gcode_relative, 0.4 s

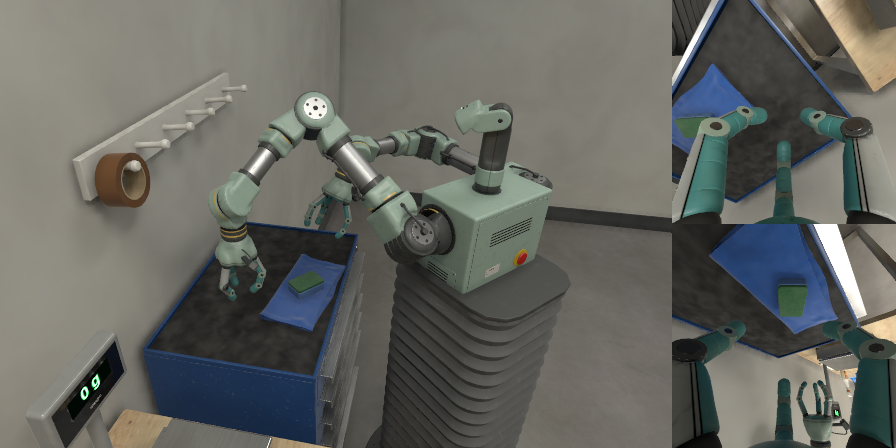R 395 240 201, -4 52 -86, -90 36 26, 97, tips 0 -57 147, 49 28 146, -49 28 147. L 261 560 193, 0 0 -100, -50 87 0, 45, tips 0 30 147, 26 -16 147, -26 -15 146. Camera -624 885 918, 71 -49 -51, -56 -83 1

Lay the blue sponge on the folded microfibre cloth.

M2
